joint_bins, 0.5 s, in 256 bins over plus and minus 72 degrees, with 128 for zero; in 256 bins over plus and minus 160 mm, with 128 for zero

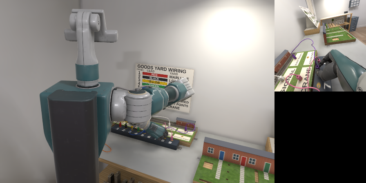R joints 89 37 -129 101 -124 104 39, 505 -316 64, 57 -46 -68, -63 -78 0, 1, tips 16 34 124, 16 57 126, 7 45 62, -10 43 56, -22 42 51. Torso joints 728. Camera -616 -199 675, 95 4 -30, 5 -100 2

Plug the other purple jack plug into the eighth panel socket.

127 128 128 127 128 127 128 0 128 128 128 128 128 128 128 128 128 128 128 128 128 128 128 128
